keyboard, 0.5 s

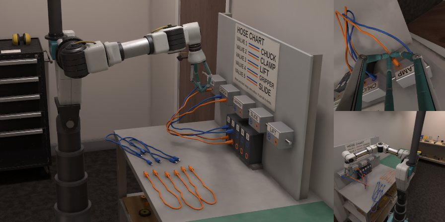R 172 808 2490, 18 98 5, 70 -17 69, 2, tips 0 -6 199, 9 4 197, -5 2 198. Base. Camera 1025, 0 34 94, 100 -1 0

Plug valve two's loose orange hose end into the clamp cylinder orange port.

> d7 r4 w4 x2
